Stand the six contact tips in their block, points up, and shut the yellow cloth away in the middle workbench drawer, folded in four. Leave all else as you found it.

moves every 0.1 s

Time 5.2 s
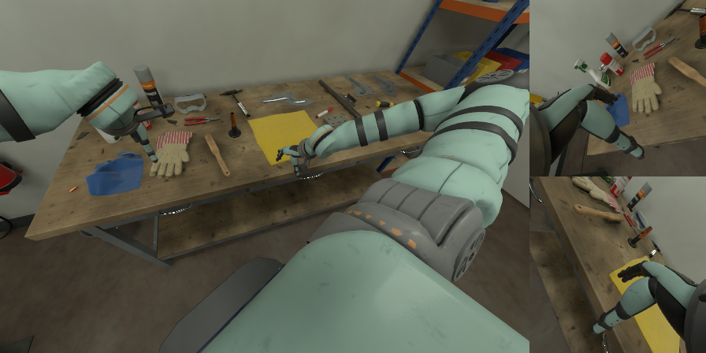C553 R525619356500600500434500575081t513490603i518589604m503589605e597536321 L425578330502600499565498424081t513510603i518411604m503410605e402518251 E459550

R500498498 L500498498
B502502499
B506507495
R499498499 B511514490
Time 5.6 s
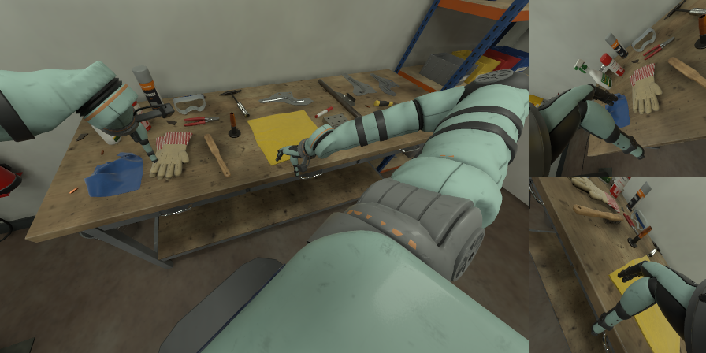C553 R524620356499600500434500575081t513490603i518589604m503589605e595536321 L424578330501600499565498424081t513510603i518411604m503410605e401518250 E459550

B517521486
B522527482
L495500499 B527533478
B532539475
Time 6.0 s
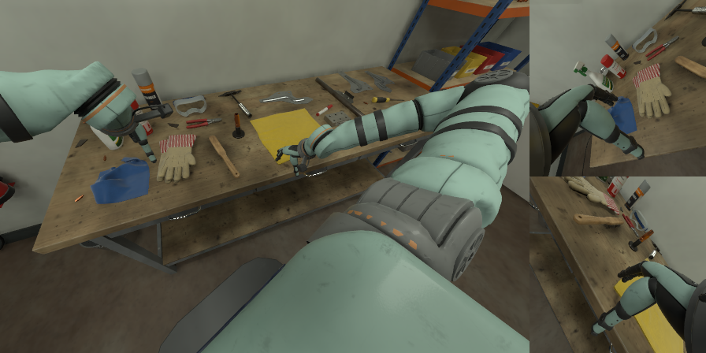C553 R525619356500600500434500575081t513490603i518589604m503589605e597536322 L424578330502600499565498424081t513510603i518411604m503410605e404518250 E459550

B535543472
B538546469
B541549467
B543551466
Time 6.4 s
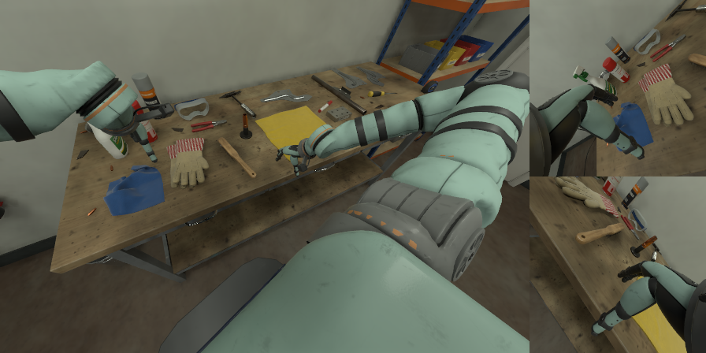C553 R525619356500600500434500575081t513490603i518589604m503589605e598536323 L424578330502600499565498424081t513510603i518411604m503410605e405518250 E459550

B544551465
B543551465
B542551466
B541549468
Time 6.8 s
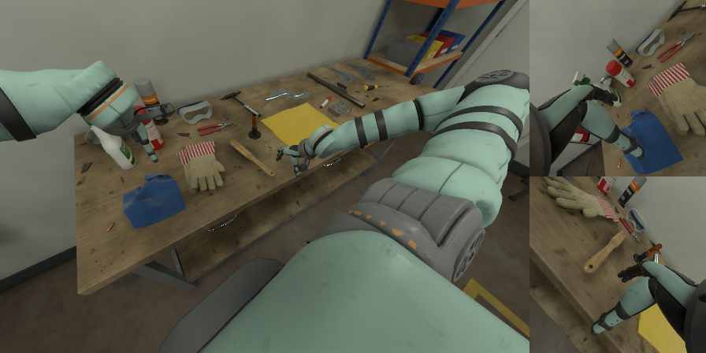C553 R525619356500600500434500575081t513490603i518589604m503589605e599536322 L425578330502600499565498424081t513510603i518411604m503410605e406518250 E459550

B538545469
B535542472
B531538475
B527532478
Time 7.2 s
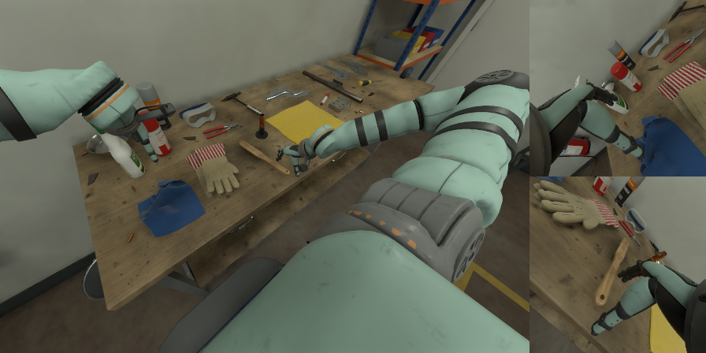C553 R526619356500600500434500575081t513490603i518589604m503589605e599536322 L425578330502600499565498424081t513510603i518411604m503410605e406518250 E459550

B522526482
B516520487
B510513492
B505506496
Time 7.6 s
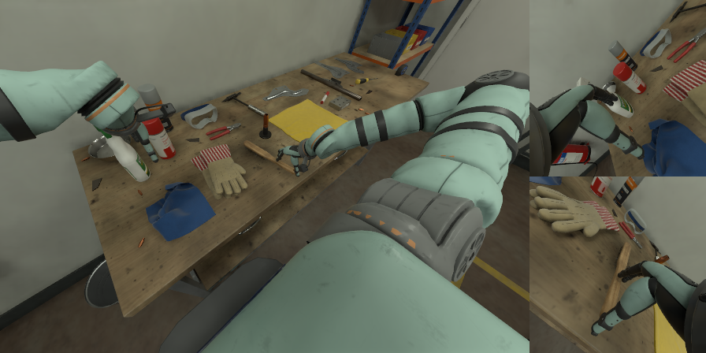C553 R526619356500600500434500575081t513490603i518589604m503589605e598536321 L425578330502600499565498424081t513510603i518411604m503410605e404517251 E459550

hold
hold
hold
hold
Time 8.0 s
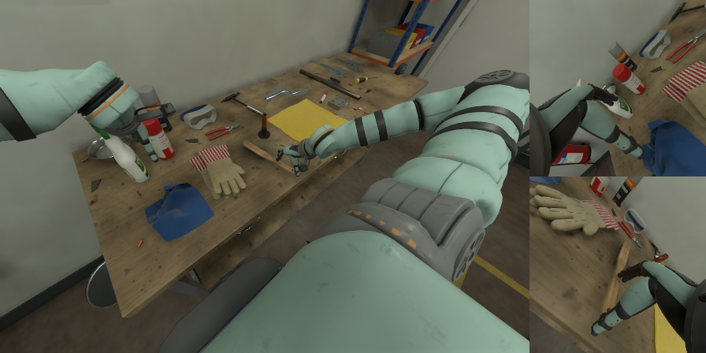C553 R525620356500600500434500575081t513490603i518589604m503589605e596536321 L425578330501600499565498424081t513510603i518411604m503410605e402518251 E459550

hold
hold
hold
hold
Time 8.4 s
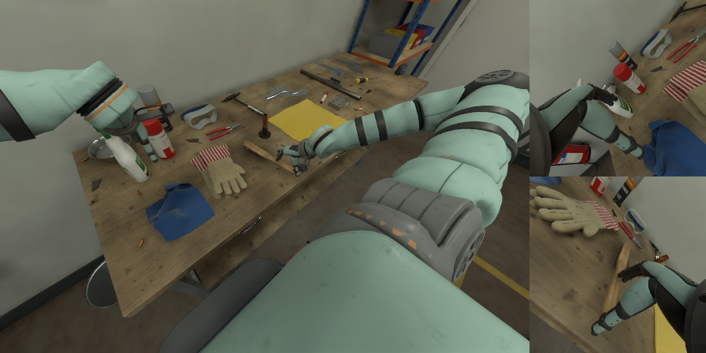C553 R525619356500600500434500575081t513490603i518589604m503589605e597536321 L425578330502600499565498424081t513510603i518411604m503410605e403518251 E459550

hold
hold
E510499
E534498
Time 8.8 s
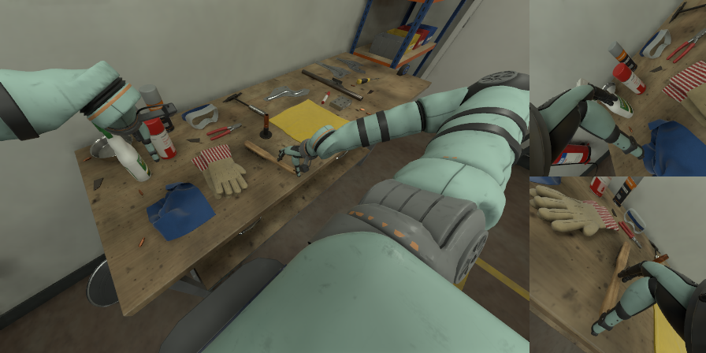C553 R528619355500600500436500577081t513490603i518589604m503589605e598536318 L427578332502600499563498422081t513510603i518411604m503410605e403518253 E460550

E566496
E598493
E622491
E637490
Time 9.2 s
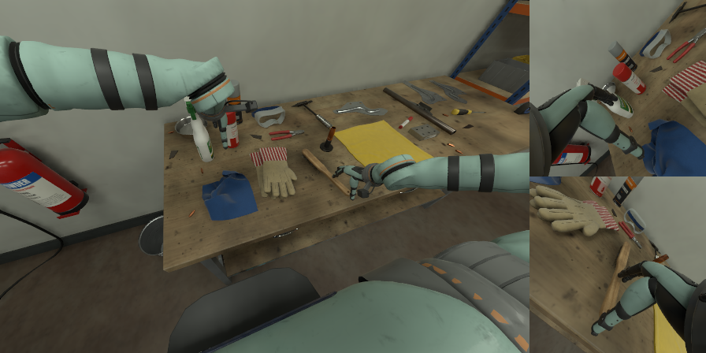C552 R578620330500600500474500597081t513490603i518589604m503589605e626537268 L476578351501600498525498403081t513510603i518411604m503410605e421518290 E485549

E639490
E629491
E607493
E575495
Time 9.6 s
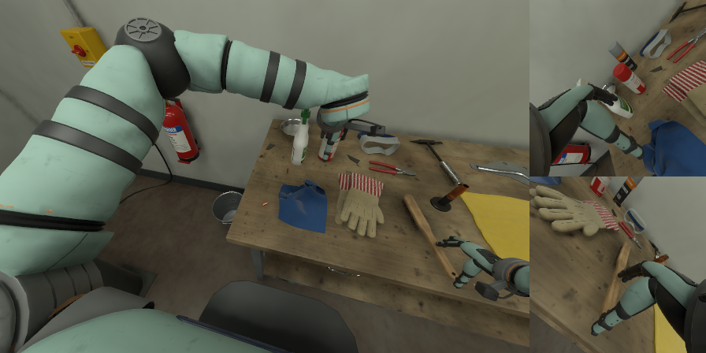C549 R618621273500600500528500596081t513490603i518589604m503589605e627537195 L542579344500600498471498404081t513510603i518411604m503410605e464519321 E516546

hold
hold
hold
hold
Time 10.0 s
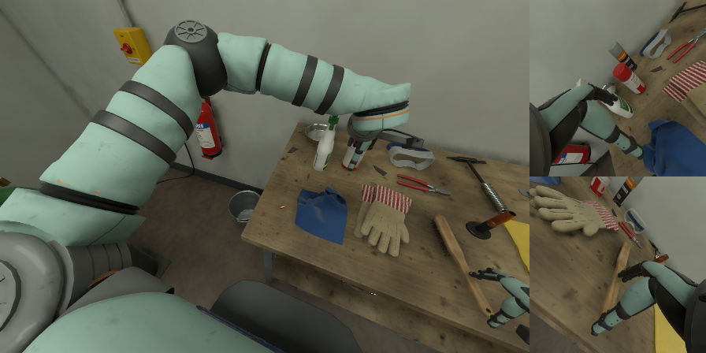C549 R622621262500600500537500593081t513490603i518589604m503589605e623537182 L553579340500600498462498408081t513510603i518411604m503410605e473519324 E522546

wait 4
Li499500500m500511500
Li497500500m500533492
Li496500500m501548473
Li496500500m502540461
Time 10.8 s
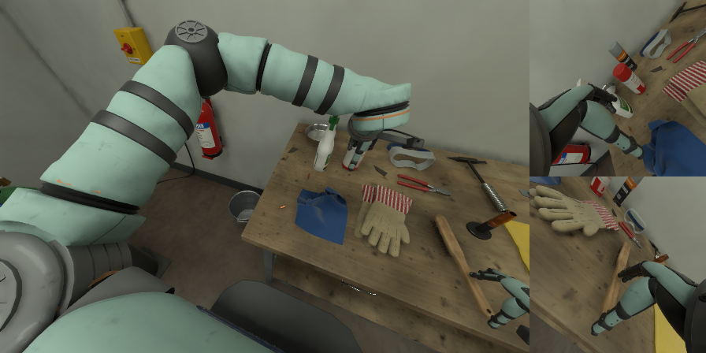C549 R622621262500600500537500593081t513490603i518589604m503589605e623537182 L553579340500600498462498408071t513510603i515411604m503443597e473519324 E522546

Lm502520466
hold
Lm500501493
hold
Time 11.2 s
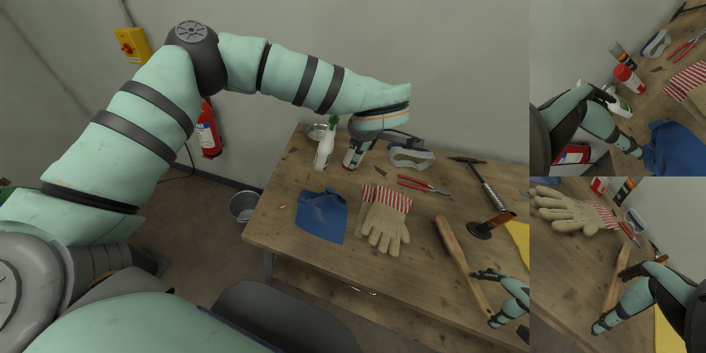C549 R622621262500600500537500593081t513490603i518589604m503589605e623537182 L553579340500600498462498408060t513511603i513412604m505463563e473519324 E522546

hold
Ri499500500m500489500
Ri497500500m500467492
Ri496500500m501452473
Ri496500500m502460461
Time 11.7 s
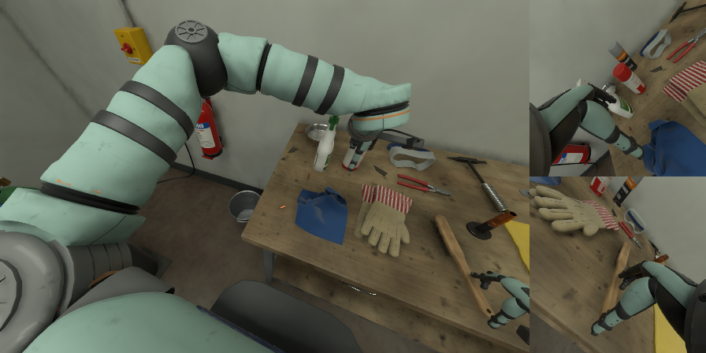C549 R622621262500600500537500593071t513490603i515589604m503557597e623537182 L553579340500600498462498408060t513511603i513412604m505463562e473519324 E522546

Rm502480466
hold
Rm500499493
hold
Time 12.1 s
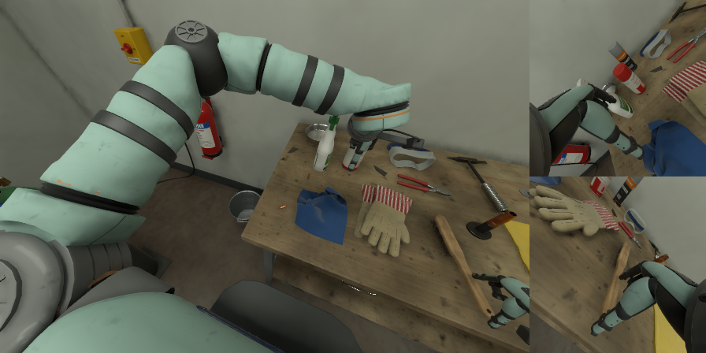C549 R622621262500600500537500593060t513489603i513588604m505537563e623537182 L553579340500600498462498408060t513511603i513412604m505463562e473519324 E522546

L498500500500501500500t500496501i500505501
L497503503501505500500t500492500i500510497
L495507505503509501500t500489496i500512491
L493511507504511502500t500487490i500509489
